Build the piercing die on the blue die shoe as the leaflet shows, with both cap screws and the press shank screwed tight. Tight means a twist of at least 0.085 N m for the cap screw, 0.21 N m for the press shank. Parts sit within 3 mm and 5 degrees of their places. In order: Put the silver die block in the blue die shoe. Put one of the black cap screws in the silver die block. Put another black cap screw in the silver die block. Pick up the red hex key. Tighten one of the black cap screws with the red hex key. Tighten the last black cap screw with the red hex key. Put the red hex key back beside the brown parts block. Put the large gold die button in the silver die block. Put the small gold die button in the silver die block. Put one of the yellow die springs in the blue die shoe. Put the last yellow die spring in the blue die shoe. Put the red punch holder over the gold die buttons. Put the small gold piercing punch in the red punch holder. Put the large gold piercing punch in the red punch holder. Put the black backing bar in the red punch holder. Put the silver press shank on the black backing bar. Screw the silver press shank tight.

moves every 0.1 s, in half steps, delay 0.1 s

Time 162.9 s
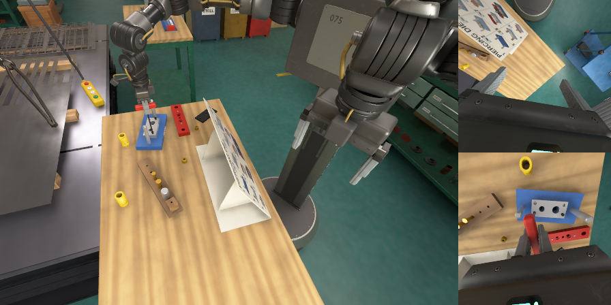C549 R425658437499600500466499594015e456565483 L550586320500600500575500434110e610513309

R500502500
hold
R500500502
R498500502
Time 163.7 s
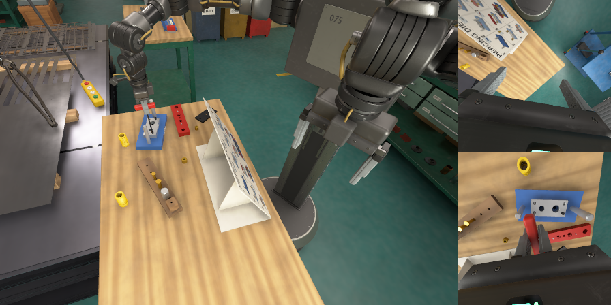C549 R425658437501600500468500595015e456565482 L550586320500600500575500434110e610513309

hold
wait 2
R500502500
hold
R500504500
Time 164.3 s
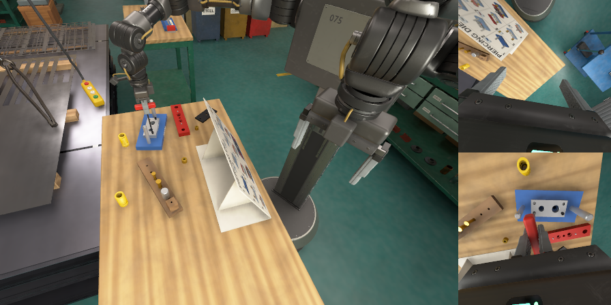C549 R425658437500600500468500595015e456565483 L550586320500600500575500434110e610513309

R498504502500498500500
R498504500502490500500
R500504500502482502500
R500504500502478502500
R500504502500478502500
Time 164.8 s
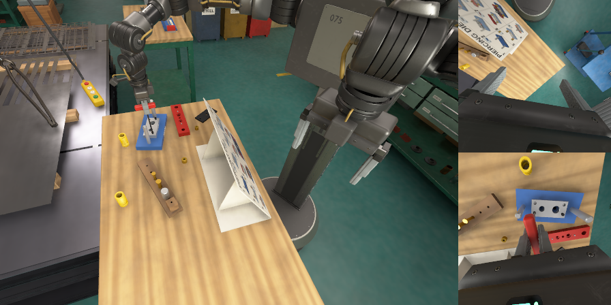C549 R425658437500600501463500593015e456565482 L550586320500600500575500434110e610513309

R500504502500480500500
R500504500500480500500
R500504500500480500500
R500504500500478500500
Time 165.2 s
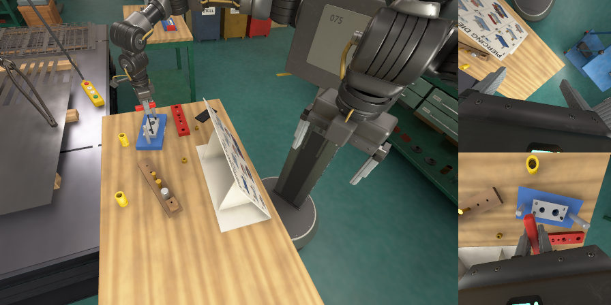C549 R425658437500600500451500587015e456564483 L550586320500600500575500434110e610513309

R500504500500478500500
R500504498502478500500
R500504498502478500500
R500504500500482500500
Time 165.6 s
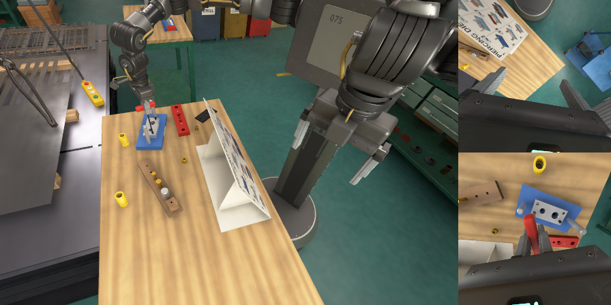C549 R425658437500600501439499579015e456564482 L550586320500600500575500434110e610513309

hold
R500502502
hold
R498500500
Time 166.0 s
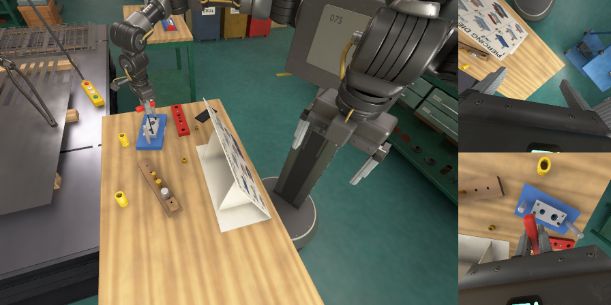C549 R425658437500600500433499574015e456564482 L550586320500600500575500434110e610513309

hold
R498498502
hold
hold
